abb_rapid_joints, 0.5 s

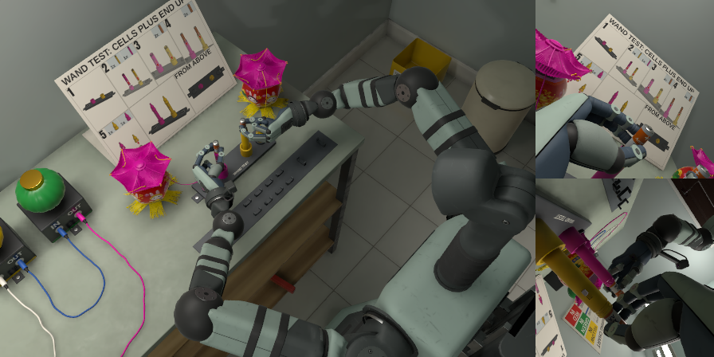R joints 110 17 11 73 -72 -1 -144, 641 -46 957, 86 51 0, -51 86 3, 10, tips 13 28 105, 20 51 106, 6 51 106, -8 36 48. L joints 107 33 40 100 -35 36 12, 642 54 957, 44 -90 -1, -90 -44 4, 10, tips 13 -27 105, 20 -50 106, 5 -50 105, -8 -36 48. Torso joints 620. Base. Camera 53 430 2010, 36 -34 -87, -71 -70 -3
T_ROB_R: MoveAbsJ [110.0,17.2,10.7,73.1,-72.3,-1.1,-143.8], vmax, fine, tool0;
T_ROB_R: g_MoveTo 10.0;
T_ROB_R: Set_thumb [12.6,28.4,104.6];
T_ROB_R: Set_index [19.9,50.6,105.6];
T_ROB_R: Set_middle [5.6,51.3,105.5];
T_ROB_R: Set_ring [-8.4,35.5,47.8];
T_ROB_L: MoveAbsJ [107.1,32.5,39.5,99.7,-34.7,36.2,12.2], vmax, fine, tool0;
T_ROB_L: g_MoveTo 10.3;
T_ROB_L: Set_thumb [12.6,-27.1,104.7];
T_ROB_L: Set_index [20.3,-49.8,105.6];
T_ROB_L: Set_middle [5.1,-50.2,105.4];
T_ROB_L: Set_ring [-8.4,-35.5,47.7];
Set_torso [619.7];
Set_base [0.0,0.0,0.0];

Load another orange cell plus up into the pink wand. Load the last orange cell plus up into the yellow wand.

T_ROB_R: MoveAbsJ [110.0,17.6,11.4,73.2,-71.3,-2.0,-143.8], vmax, fine, tool0;
T_ROB_R: g_MoveTo 0.0;
T_ROB_R: Set_thumb [13.7,37.3,101.8];
T_ROB_R: Set_index [19.4,46.3,103.7];
T_ROB_R: Set_middle [5.1,47.4,104.0];
T_ROB_R: Set_ring [-8.3,34.8,48.5];
T_ROB_L: MoveAbsJ [107.1,32.3,39.4,99.6,-34.5,36.3,12.1], vmax, fine, tool0;
T_ROB_L: g_MoveTo 0.0;
T_ROB_L: Set_thumb [13.8,-33.5,103.2];
T_ROB_L: Set_index [19.6,-46.2,104.5];
T_ROB_L: Set_middle [5.0,-47.1,104.2];
T_ROB_L: Set_ring [-8.4,-35.6,47.6];
Set_base [0.1,0.0,0.0];
